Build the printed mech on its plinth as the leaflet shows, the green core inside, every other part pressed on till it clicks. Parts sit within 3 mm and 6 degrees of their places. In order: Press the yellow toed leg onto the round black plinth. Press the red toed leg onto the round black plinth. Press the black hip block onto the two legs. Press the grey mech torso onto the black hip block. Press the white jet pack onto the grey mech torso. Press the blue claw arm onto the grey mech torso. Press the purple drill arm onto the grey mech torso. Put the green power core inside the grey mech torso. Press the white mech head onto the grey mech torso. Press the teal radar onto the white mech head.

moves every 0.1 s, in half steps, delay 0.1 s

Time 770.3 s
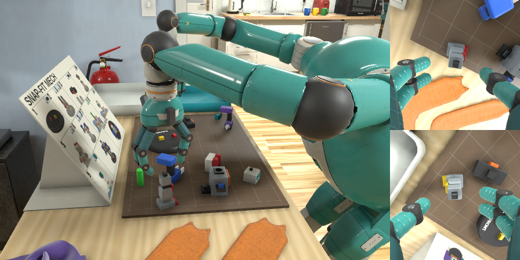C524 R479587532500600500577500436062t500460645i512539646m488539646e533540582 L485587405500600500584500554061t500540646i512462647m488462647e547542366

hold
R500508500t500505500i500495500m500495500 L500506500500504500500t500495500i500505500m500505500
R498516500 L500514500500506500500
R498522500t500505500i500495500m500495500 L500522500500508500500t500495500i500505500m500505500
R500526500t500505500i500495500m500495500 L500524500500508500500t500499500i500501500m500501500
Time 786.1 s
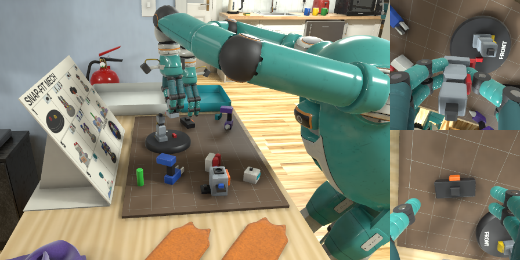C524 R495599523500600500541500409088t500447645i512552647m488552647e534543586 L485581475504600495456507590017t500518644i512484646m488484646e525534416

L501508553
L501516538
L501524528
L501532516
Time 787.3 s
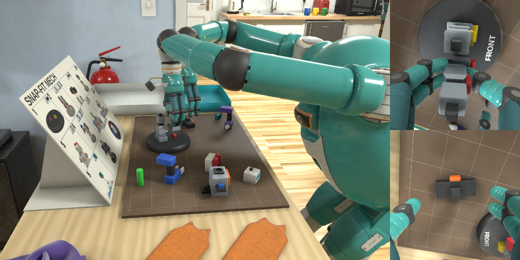C524 R495599523500600500541500409088t500447645i512552647m488552647e534543586 L485597487503600494453507588017t500518644i512484646m488484646e523542428

L500502500
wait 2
L500500500
L502504500502500502500
L502508500
L500508500
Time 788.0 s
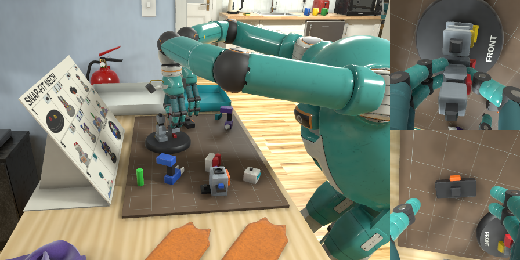C524 R495599523500600500541500409088t500447645i512552647m488552647e534543586 L485599488503600495453506588017t500518644i512484646m488484646e523543427

L498508500
L498508500
L500508500t500475488i500524488m500525487
L502506498
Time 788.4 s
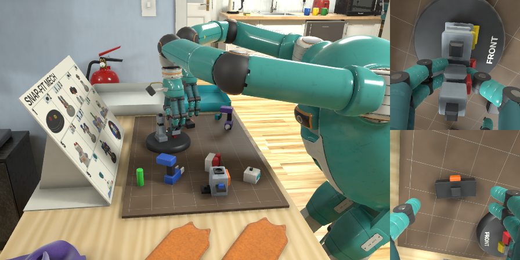C524 R495599523500600500541500409088t500447645i512552647m488552647e534543586 L485600488503600495453505588017t500518644i512484646m488484646e522544426

L500506498
hold
L500504500
L502504502
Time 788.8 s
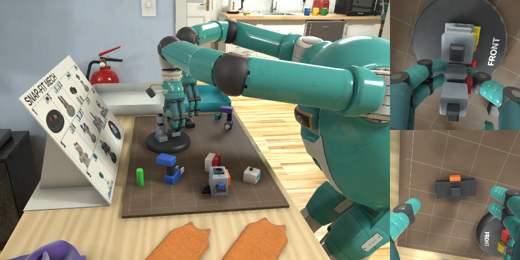C524 R495599523500600500541500409088t500447645i512552647m488552647e534543586 L485602487503600495453505588017t500519644i512484646m488484646e522545426

hold
L500504500
hold
L500504500
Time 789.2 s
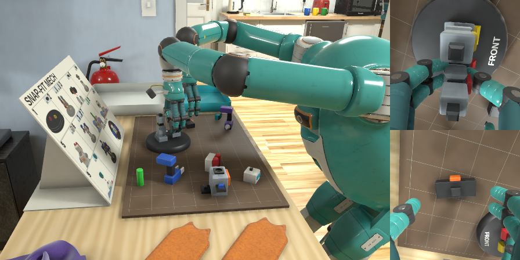C524 R495599523500600500541500409088t500447645i512552647m488552647e534543586 L485602487503600495453505588017t500519644i512484646m488484646e522545426

L500504500
hold
L500502500
L500504500
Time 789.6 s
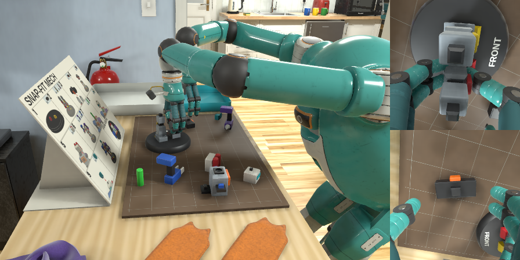C524 R495599523500600500541500409088t500447645i512552647m488552647e534543586 L485603487503600495453505588017t500519644i512484646m488484646e522545426

hold
L500504500
hold
L500504500
L500506500
